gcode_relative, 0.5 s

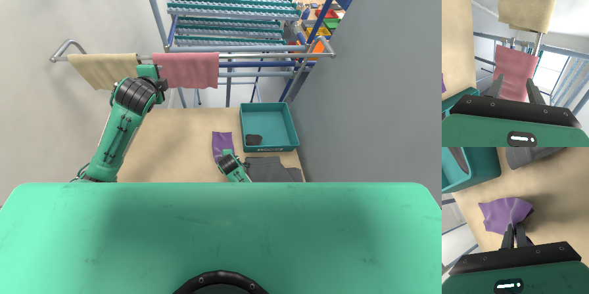R 449 -29 79, 52 1 -85, -85 -2 -52, 7. L 594 218 474, 91 1 -41, 41 0 91, 50. Base. Head 0 62. Camera 118 2 830, 47 0 -88, 0 -100 0

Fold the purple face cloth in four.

T1 G91 G1 X-0.6 Y0.9 Z-1.3 A-0.7 B14.6 C0.0 S4.3
